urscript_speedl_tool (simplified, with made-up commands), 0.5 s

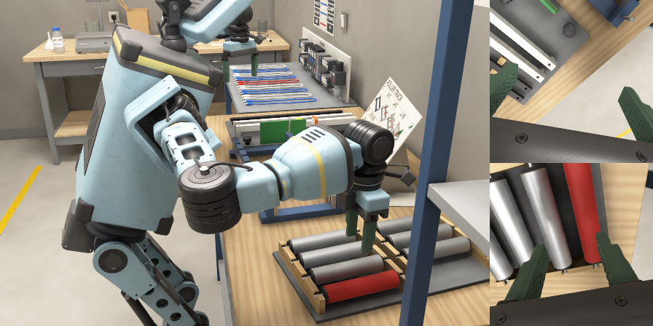R 216 543 840, -1 100 1, 29 1 -96, 52. L -24 418 1695, 0 100 0, -78 0 -62, 110. Base. Camera 682, -1 41 91, 100 2 0

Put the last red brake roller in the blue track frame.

right: speedl(in_tool([-0.004, 0.034, 0.083, 0.00, 0.00, 0.00]), a=5)
right: rq_move(134)
left: speedl(in_tool([0.000, 0.000, 0.000, 0.00, 0.00, 0.00]), a=5)
left: rq_move(0)
set_base([0.000, 0.000, 0.000])
